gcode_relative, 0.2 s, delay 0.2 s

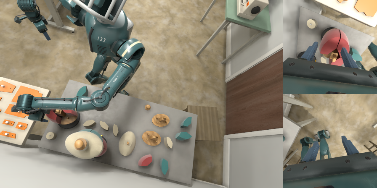R 280 -310 994, 0 0 -100, -16 -99 0, 68. L 578 111 960, 0 0 -100, -80 -60 0, 69. Base. Camera 441 520 1835, -35 -14 -93, -68 72 15

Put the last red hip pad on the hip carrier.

T2 G91 G1 X-29.6 Y33.6 Z7.4 A0.1 B0.4 C12.7 S76.6
